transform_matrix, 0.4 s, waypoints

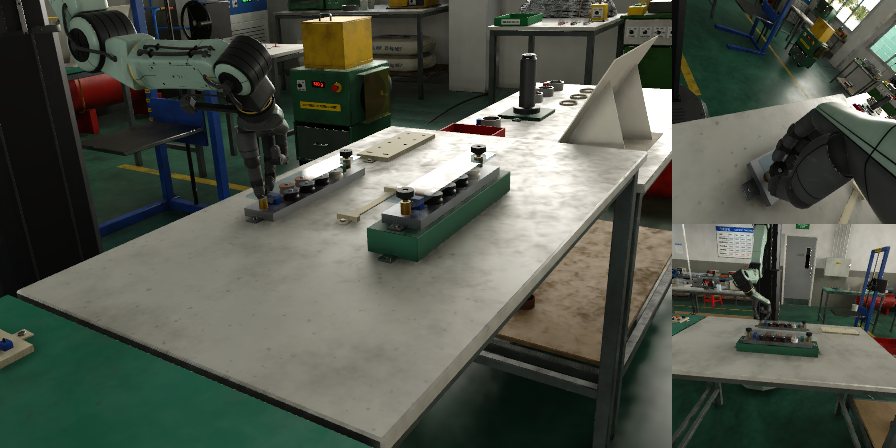R 543 131 61, 0 0 -100, -60 80 0, 19, tips 20 36 149, 31 73 150, 8 74 150, -13 48 76. Base. Camera 1419 -637 435, -63 69 -37, 75 65 -6
matrix: -0.801 -0.598 0.004 0.543 -0.598 0.801 0.004 0.131 -0.005 0.001 -1.000 0.061; gripper: 0.019; thumb: 0.020 0.036 0.149; index: 0.031 0.073 0.150; middle: 0.008 0.074 0.150; ring: -0.013 0.048 0.076
base: 0.000 0.000 0.000

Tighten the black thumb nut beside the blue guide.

matrix: -0.822 -0.570 0.004 0.543 -0.570 0.822 0.004 0.131 -0.005 0.001 -1.000 0.061; gripper: 0.004; thumb: 0.021 0.047 0.146; index: 0.030 0.065 0.148; middle: 0.008 0.069 0.148; ring: -0.013 0.049 0.071
